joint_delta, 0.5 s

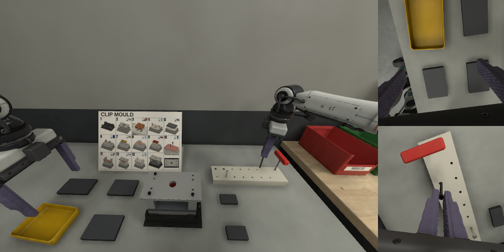R joints 101 43 -102 68 -81 89 -37, 568 -336 142, 0 0 -100, -87 49 0, 9. L joints 133 75 -124 110 -78 93 -60, 393 394 179, 0 0 -100, 100 -4 0, 128. Torso joints 394. Base. Camera 160 -1 527, 86 -1 -51, -1 -100 0

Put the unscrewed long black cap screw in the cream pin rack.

R487486499484498489498491 L500500500501500500501500
